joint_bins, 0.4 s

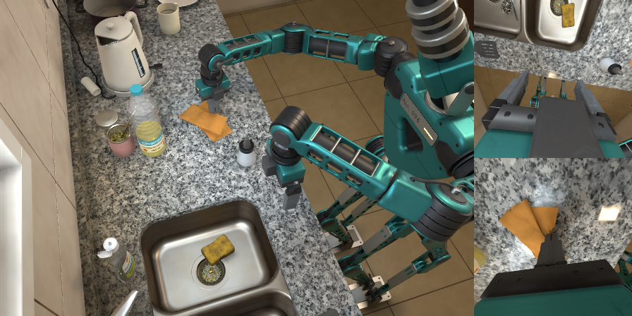R joints 75 49 -62 71 -105 100 96, 547 -368 939, 3 1 -100, -98 -21 -4, 2. L joints 122 17 -103 70 -60 98 -129, 497 79 1136, 0 0 -100, 0 -100 0, 94. Torso joints 171. Camera 728 509 1929, -16 -55 -82, -96 29 -1

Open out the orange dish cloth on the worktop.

168 113 122 102 131 156 104 1 128 128 128 128 128 128 128 255 128
